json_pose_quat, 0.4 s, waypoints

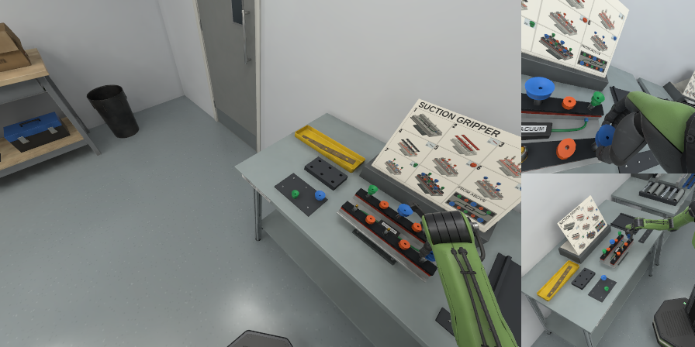R 439 -423 1002, 0 0 -100, 29 -96 0, 30, tips 15 23 124, 24 68 125, 6 68 126, -11 43 56. Base. Camera 128 13 1598, 66 11 -74, 17 -99 0
{"arm": {"position": [0.439, -0.423, 1.002], "rotation": [0.000, 0.990, 0.144, -0.002], "gripper": 0.030, "thumb": [0.015, 0.023, 0.124], "index": [0.024, 0.068, 0.125], "middle": [0.006, 0.068, 0.126], "ring": [-0.011, 0.043, 0.056]}, "base": [0.000, 0.000, 0.000]}

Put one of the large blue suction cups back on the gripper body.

{"arm": {"position": [0.439, -0.422, 1.000], "rotation": [0.000, 0.989, 0.150, -0.001], "gripper": 0.016, "thumb": [0.017, 0.038, 0.121], "index": [0.023, 0.062, 0.124], "middle": [0.006, 0.061, 0.123], "ring": [-0.010, 0.043, 0.056]}}
